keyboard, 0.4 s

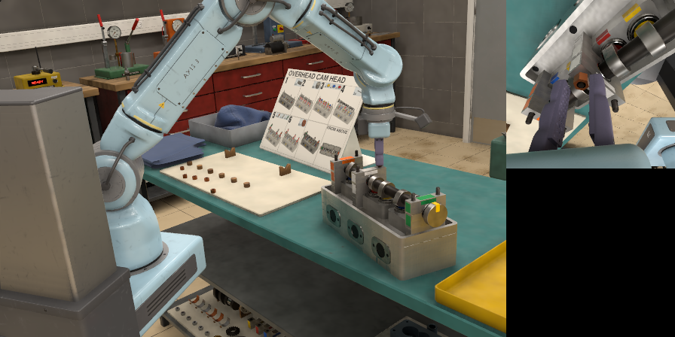R 240 364 1080, 0 100 0, -17 0 -98, 21. Base. Camera 535, -3 32 95, 100 9 0

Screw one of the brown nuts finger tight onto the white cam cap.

> f4 w2
